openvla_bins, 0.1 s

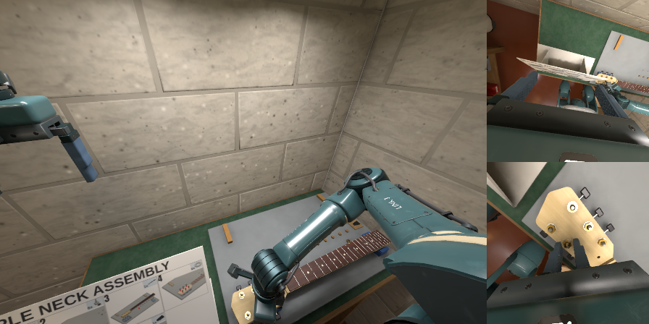R 53 405 452, -1 85 52, 16 -51 84, 21. L -315 31 253, 0 85 53, 93 -20 32, 110. Base. Head -22 32. Camera 649, 0 -85 -53

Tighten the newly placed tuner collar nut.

128 128 128 128 144 138 22 128 128 128 128 128 128 255 128 128 128 128 128
